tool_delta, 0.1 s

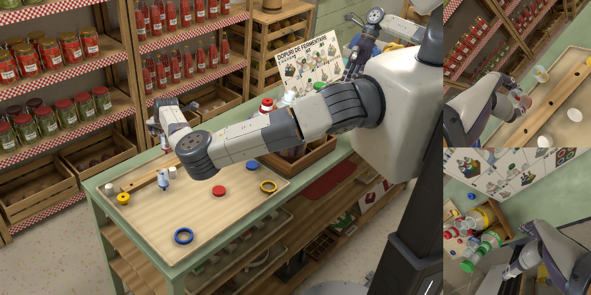R 489 693 1408, -48 33 -81, -1 92 39, 96, tips 15 -12 123, 21 106 124, 4 106 125, -13 107 122, -28 104 102. L -202 855 1165, -1 100 0, 42 0 -91, 29, tips 14 -23 124, 25 -68 126, 6 -66 125, -10 -42 57, -22 -41 51. Base. Camera 963, 0 61 80, 100 0 0

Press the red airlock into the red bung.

R500500500 L501500451500500500485t503472492i497515496m499512495r500500500l501500500 B500500500
